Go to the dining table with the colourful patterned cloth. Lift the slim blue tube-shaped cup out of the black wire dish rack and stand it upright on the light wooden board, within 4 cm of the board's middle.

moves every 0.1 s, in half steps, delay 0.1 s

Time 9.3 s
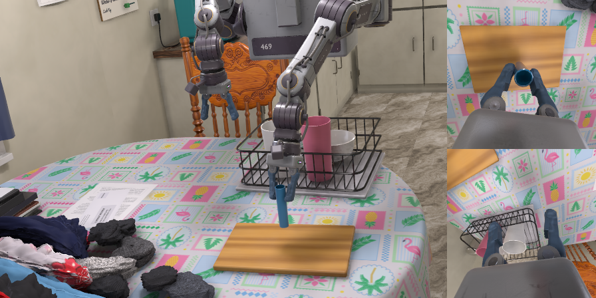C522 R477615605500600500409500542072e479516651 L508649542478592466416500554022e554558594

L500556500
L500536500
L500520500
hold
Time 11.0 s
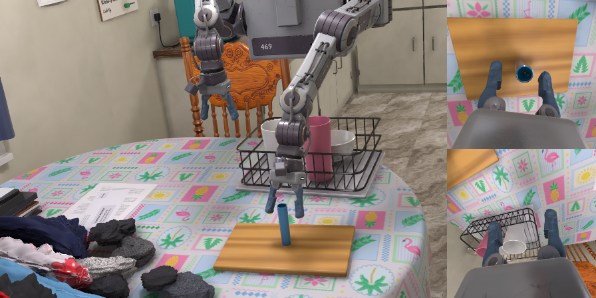C522 R477615605500600500409500542072e479516651 L509656543478591466416500554066e554565594

L526392541
L528388541
L526396541
L522414534
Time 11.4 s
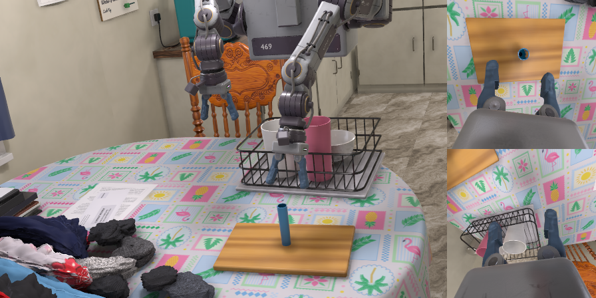C522 R477615605500600500409500542072e479517651 L513640549478591465416500554072e558545594

L513444523
hold
hold
L501496502
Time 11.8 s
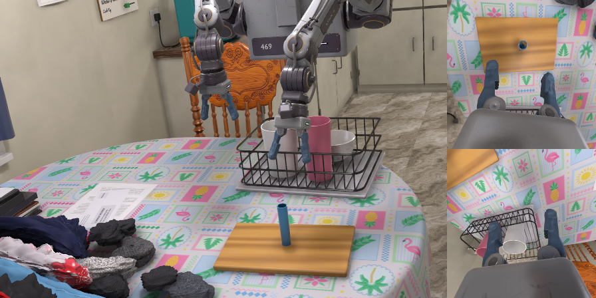C522 R477615605500600500409500542072e479517651 L515628554478591466416500554072e562535597

hold
hold
hold
hold
